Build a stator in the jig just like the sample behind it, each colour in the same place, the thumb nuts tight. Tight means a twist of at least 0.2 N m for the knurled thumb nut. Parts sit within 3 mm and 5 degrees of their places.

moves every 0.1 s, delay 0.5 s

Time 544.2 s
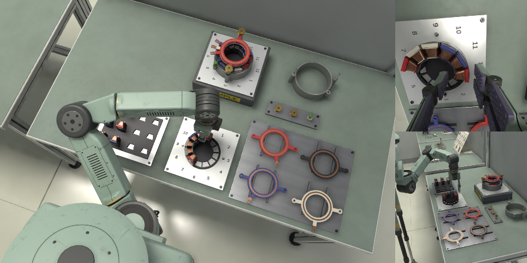C572 R506770338500600500544500590042e417721331

R454500506500553501500e466503469
R457501506500552501500e470502469
R456501506500552501500e472501467
R457500506500551501500e475505470
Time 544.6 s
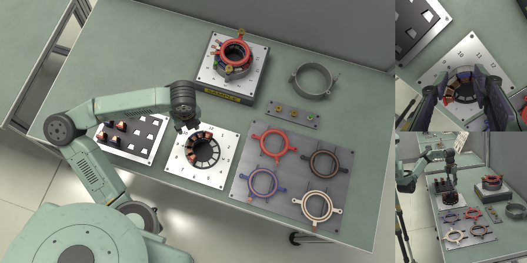C572 R489766341501600500591499542042e405730328

R457500506500551501500e478505470
R457500507500551500500e480505470
R456500507500552501500e481504469
R457500506500551501500e485501470
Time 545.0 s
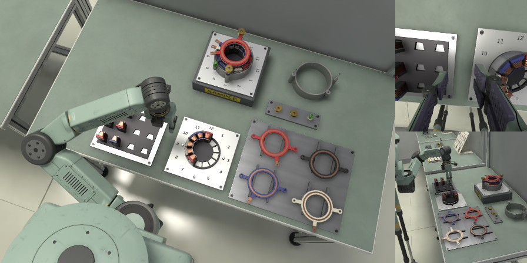C572 R470766343500600500595500468042e390732315

R458501506500550501500e486503472
R461506505500547500500e489497470
R468512505500540500500e492489469
R479517503500525501500e496486475
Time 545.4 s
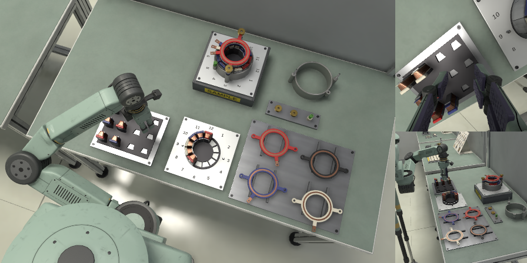C572 R452766346501600500549500413042e380734302

R491516501500511501500e498495488
R498511500e499500496
hold
hold
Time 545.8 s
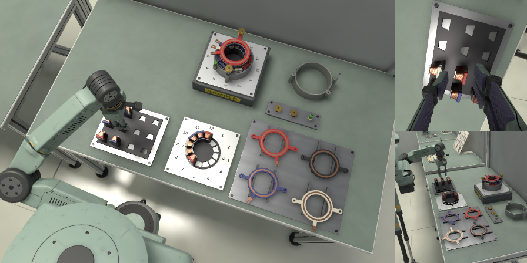C572 R435768348501600500483500402042e374735290

hold
R500507500
R500515500
R500523500
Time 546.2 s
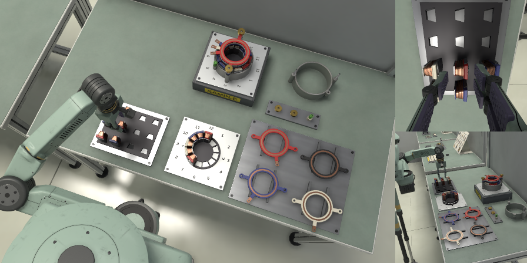C572 R431773349500600500467500406042e373732283

R500525500
R500522500
R500515500
hold
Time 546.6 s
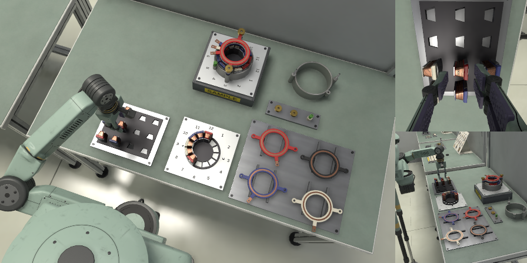C572 R431775349500600500467500406042e373732283

R500502500
hold
R500500500500501500478
R500500500
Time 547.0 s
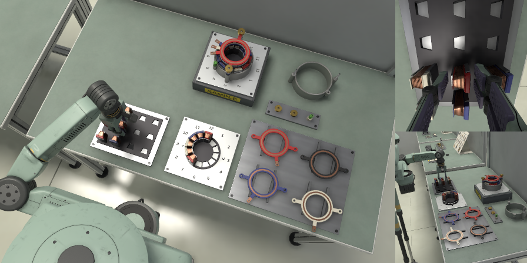C572 R431784349500600500467500406042e371737283

hold
hold
hold
hold
hold
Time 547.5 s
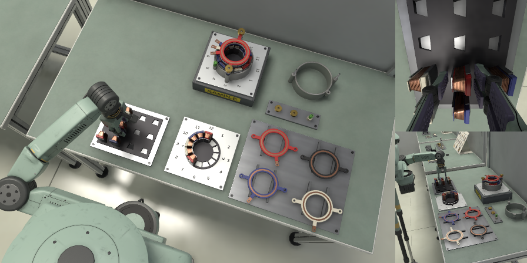C572 R431785349500600500467500406041e371738283

hold
hold
hold
R500488500
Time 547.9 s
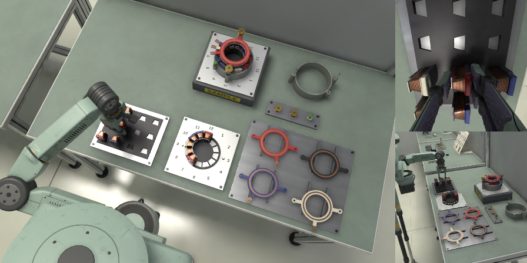C572 R431785349500600500466500406030e371738283

R500474500500499500500
R502454500500498500500
R507443499500494500500
R525452496500479500500
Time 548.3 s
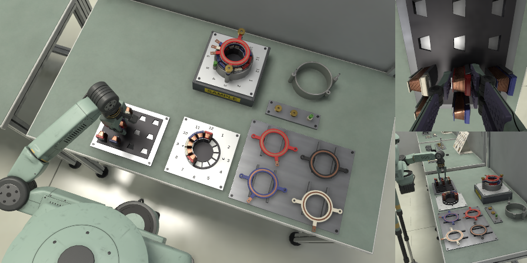C572 R431785349500600500466500406029e371738283

R543472493500463500500e517471517
R553489491500453500500e516490531
R554498491500452499500e516501538
R554502491500451499500e519500538
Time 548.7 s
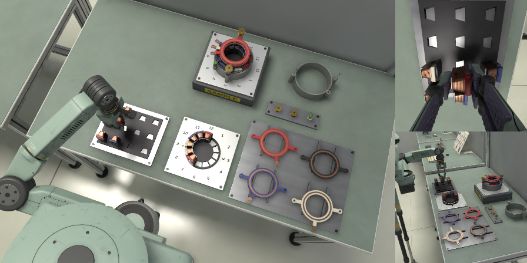C572 R432772349500600500469500405029e372733283

R554502490500451499500e523493535
R554502490500451500500e527489534
R555502491500450500500e532484532
R557502491500449499500e536485532
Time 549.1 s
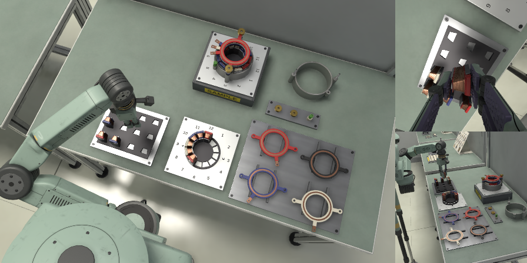C572 R449762346499600500520500402029e379722290

R557501490501449499500e538495537
R557502490501448499500e542501540
R558502490500447499500e547508543
R555502491500450499500e548514541
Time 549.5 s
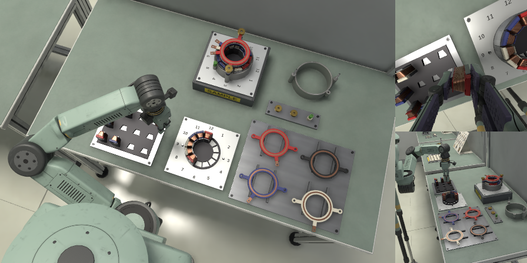C572 R471763342499600500578500438029e388720305

R549503492500456499500e545512533
R539506493500464499500e537510524
R523509496500478500500e522510515
R511510498500488500500e510509509
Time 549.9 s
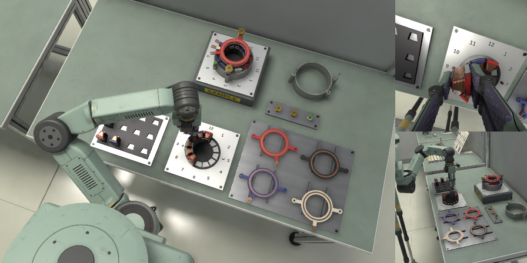C572 R495764338499600500600501507029e405716320

R504507500e503504503
hold
hold
hold
